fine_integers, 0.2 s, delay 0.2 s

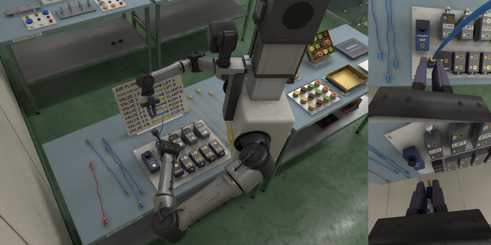R 418 -284 227, -19 51 -84, -93 -37 -1, 14. L 370 -30 224, 20 -51 -84, -93 -37 0, 14. Base. Camera 360 812 1422, -7 -65 -76, -100 5 4
41754,-28417,22702,-22666,15351,6614,1370,36961,-3024,22435,22679,-15383,6683,1372,0,0,0

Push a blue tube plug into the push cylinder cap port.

37897,-29768,22732,-22323,15729,6654,0,35174,-3679,22492,22365,-15761,6624,50,15,7,1
